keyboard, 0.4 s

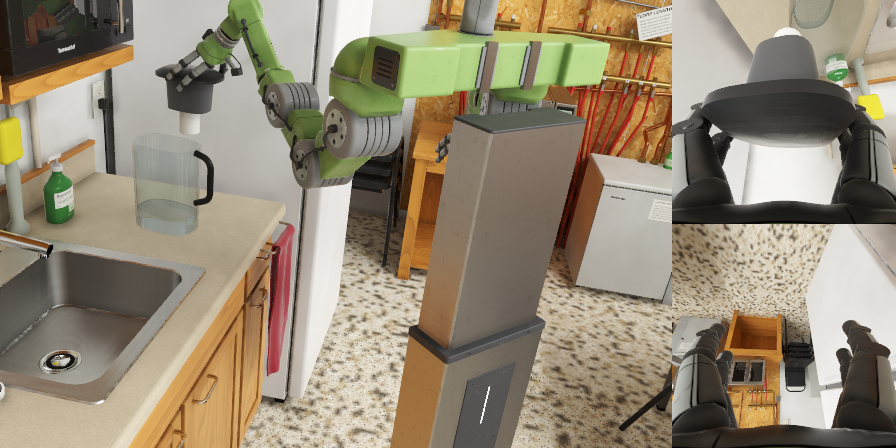R 433 589 1850, 0 83 56, -100 0 1, 126, tips 18 -74 147, 18 74 147, -18 74 147, -18 -74 147. L -330 412 1737, -55 76 34, -52 1 -86, 125, tips 19 67 148, 18 -74 144, -18 -64 146, -18 75 146. Camera 1709, 4 41 91, 100 -10 0

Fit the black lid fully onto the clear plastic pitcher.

R> a1 r1 s1 L> a33 f1 s43 e3 x15
